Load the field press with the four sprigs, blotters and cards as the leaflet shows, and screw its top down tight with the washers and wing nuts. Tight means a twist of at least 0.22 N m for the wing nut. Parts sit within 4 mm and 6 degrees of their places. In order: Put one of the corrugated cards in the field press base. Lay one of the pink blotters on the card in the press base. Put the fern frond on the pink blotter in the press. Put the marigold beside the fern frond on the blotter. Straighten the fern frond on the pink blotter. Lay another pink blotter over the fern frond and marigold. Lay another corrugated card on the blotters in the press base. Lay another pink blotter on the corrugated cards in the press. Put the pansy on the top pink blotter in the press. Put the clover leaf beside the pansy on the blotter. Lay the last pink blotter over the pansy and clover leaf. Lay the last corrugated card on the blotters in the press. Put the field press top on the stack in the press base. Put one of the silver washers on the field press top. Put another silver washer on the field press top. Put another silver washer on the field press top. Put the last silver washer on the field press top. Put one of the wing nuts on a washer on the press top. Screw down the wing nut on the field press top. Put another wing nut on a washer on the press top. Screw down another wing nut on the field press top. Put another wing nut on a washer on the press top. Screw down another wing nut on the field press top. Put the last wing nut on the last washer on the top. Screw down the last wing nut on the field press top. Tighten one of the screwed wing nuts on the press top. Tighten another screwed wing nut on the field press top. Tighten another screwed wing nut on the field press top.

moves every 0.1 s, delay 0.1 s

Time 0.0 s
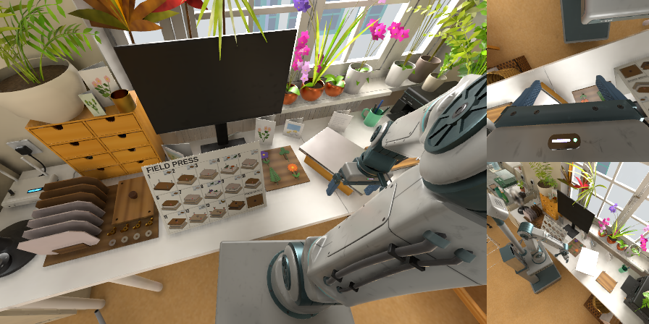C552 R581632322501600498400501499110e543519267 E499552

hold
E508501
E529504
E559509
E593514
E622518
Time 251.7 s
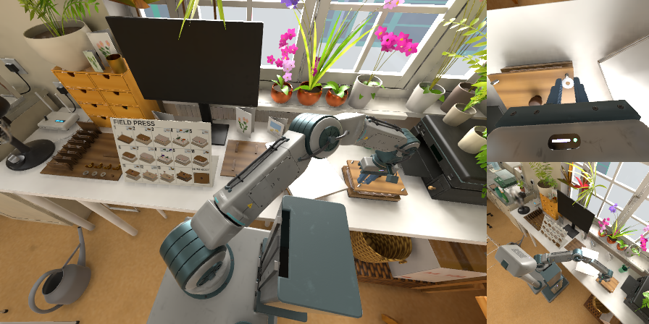C553 R622667351500600498401500512022e542581331 E420553

hold
hold
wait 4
R500500499
R500502499
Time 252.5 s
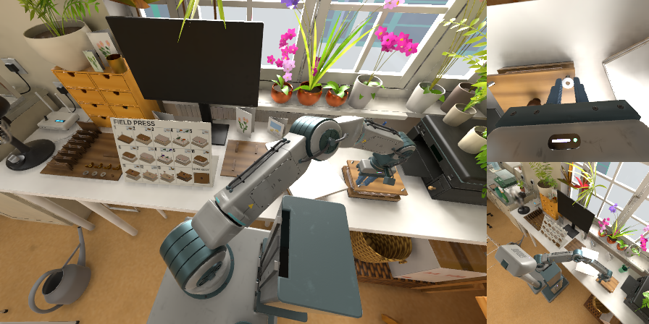C553 R622670352501600498401501512022e542582332 E420553

R500504499
R499506500
R499507500
R499507500
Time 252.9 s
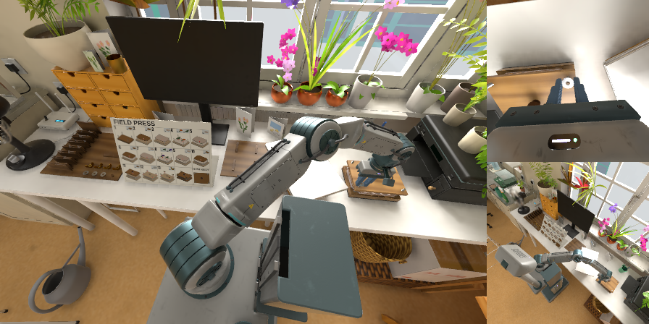C553 R622672351501600498401501512022e543583332 E420553

R500507500
R501507501
R501504501
R500502501
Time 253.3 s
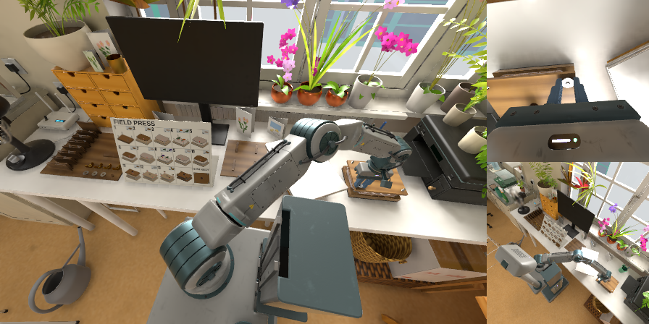C553 R622674351501600498401501512022e543585332 E420553

hold
hold
hold
R500500501500500500514
hold
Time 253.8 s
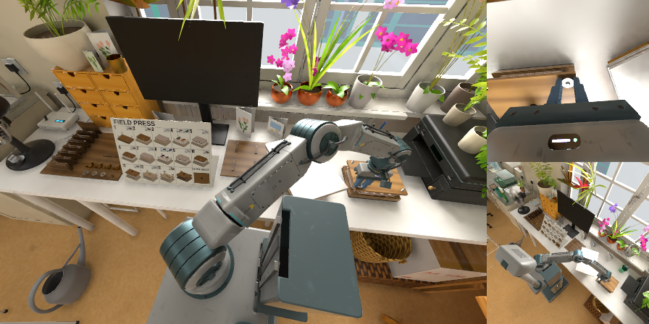C553 R622675351501600498401501512022e543585332 E420553

hold
hold
R500492499
R500479499
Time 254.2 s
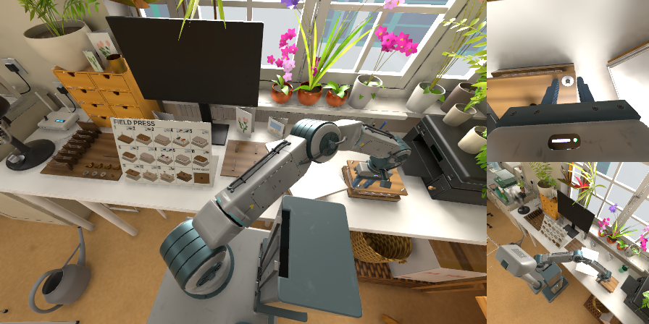C553 R622675351500600498401501512036e543585332 E420553

R500468500e494486500
R500467501
R500476501
R500488500
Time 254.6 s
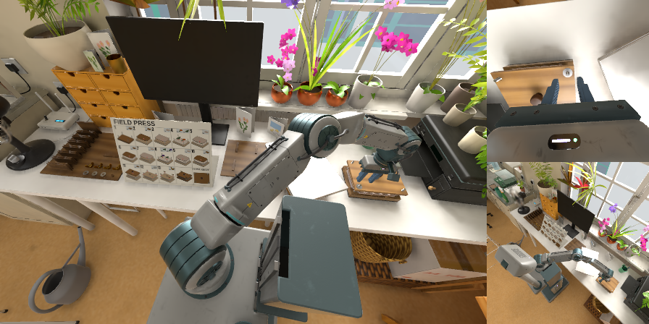C553 R622663352501600498401501512036e541580332 E420553

hold
R500500500
hold
hold
hold
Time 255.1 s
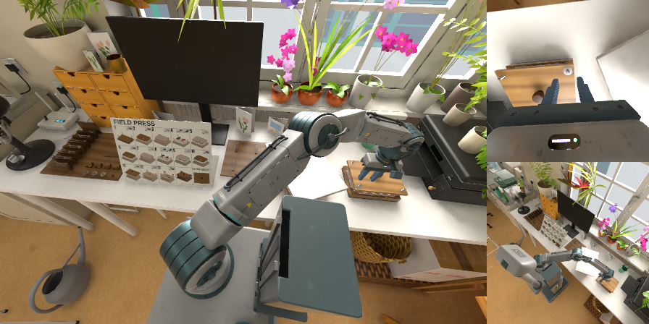C553 R622661352501600498401501512036e541579332 E420553

R493490500
R483482501
R461483503
R442492505
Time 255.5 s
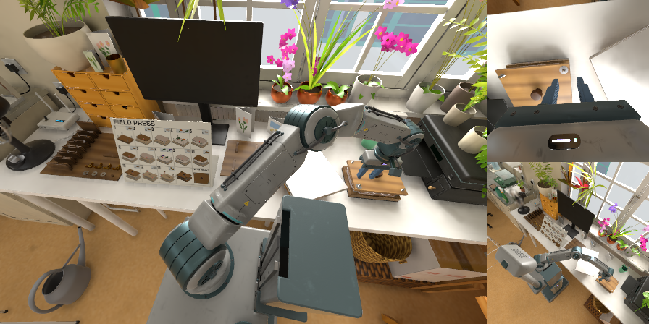C553 R618657352501600498401501512036e538574332 E420553

R431496507
R429497506
R430498505e449465503
R430499504e451469500
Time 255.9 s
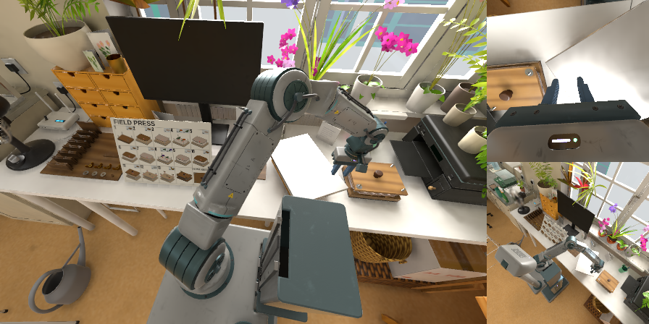C553 R590655354501600498401501512036e518556336 E420553

R430500504e453471496
R429500504e455473493
R430502503e457476491
R431504502e459480489
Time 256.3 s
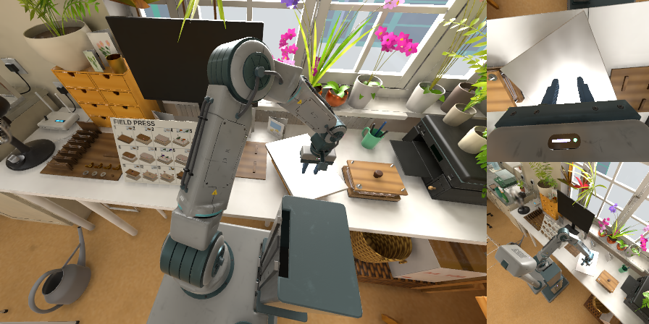C553 R561655356501600498401501512036e499544334 E420553

R431505500e461482487
R430504499e462483485
R430502499500499500500e463484483
R431502500e464486481
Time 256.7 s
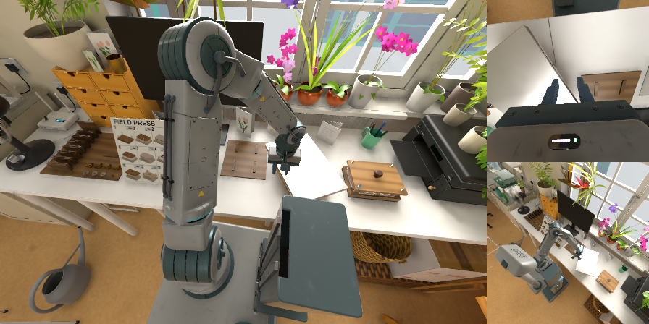C553 R532657356501600498401501512036e482535329 E420553

R430503500e466488481
R430504500500500501500e467491482
R431504500
R431505500
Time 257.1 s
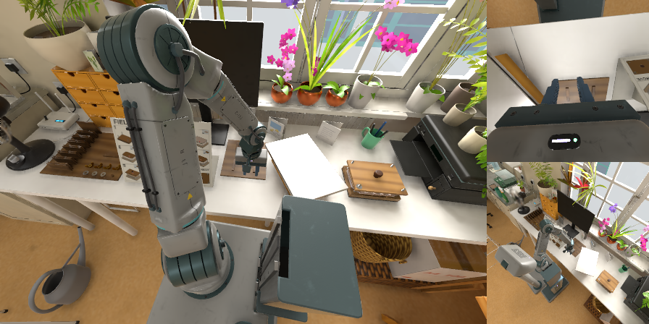C553 R500658356501600498401501511036e464530319 E420553

R430506499
R430506500
R431506501
R431506502
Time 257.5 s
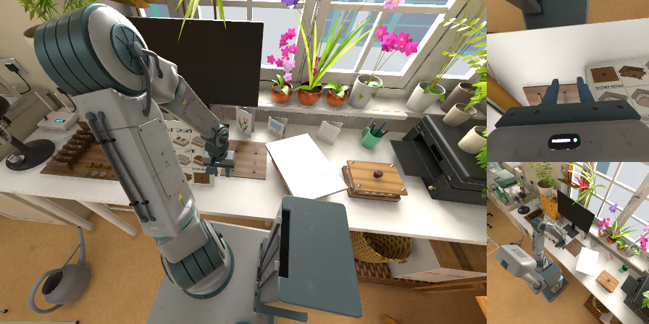C553 R474661355501600498401501511036e454529314 E420553

R431506501
R430506500
R431505499
R432505500
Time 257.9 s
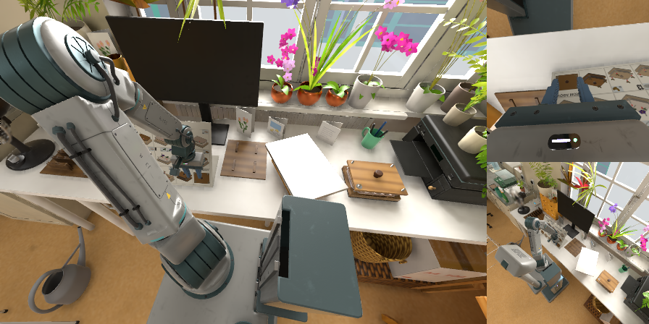C553 R445663356501600498401501511036e440531310 E420553

R431504500e462513486
R428504500
R426504500
R429505500
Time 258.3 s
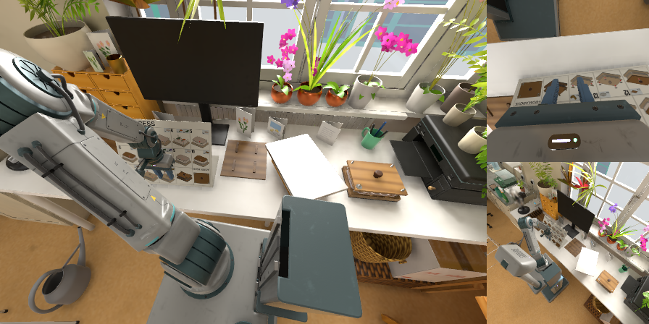C553 R412665356501600498401501511036e420539302 E420553

R430506500
R430506499
R430505500
R431505501
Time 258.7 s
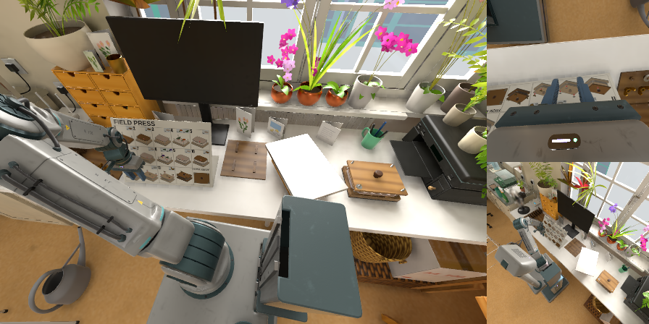C553 R387668355501600498401501511036e410546299 E420553

R431506504
R431508509
R434513517e471546510
R438519525e473554519
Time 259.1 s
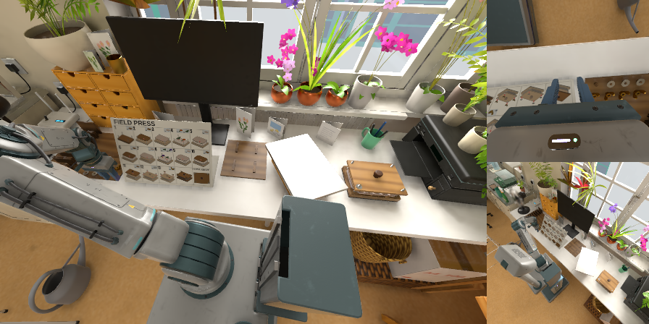C553 R358670357501600498401502511036e398559298 E420553

R444524532
R452525536
R465521533
R477515525
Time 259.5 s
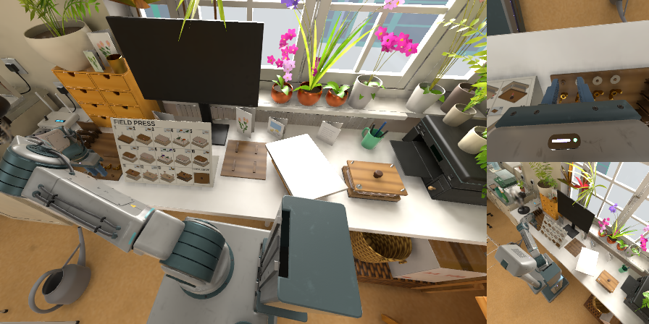C553 R336680370502600498401502511036e389584308 E420553

R489507514
R496503506
hold
R501500501
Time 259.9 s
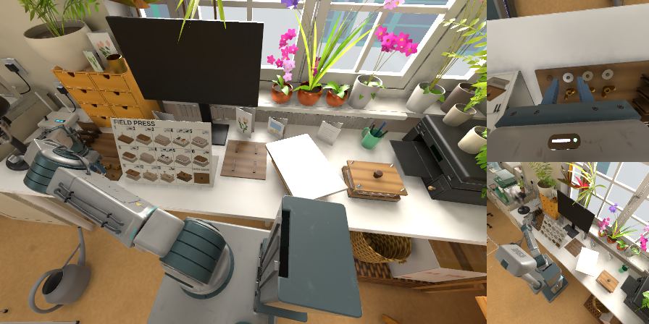C553 R331683374501600498401501511036e388595315 E420553

hold
hold
hold
R500507500
R500514500
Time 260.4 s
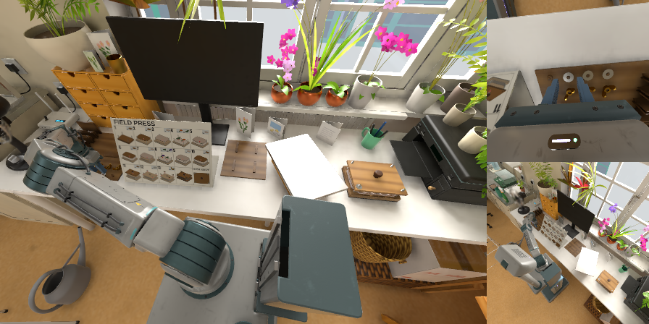C553 R332683375501600498401501511036e388595315 E420553

R500518500
R500515500
R500508500
hold
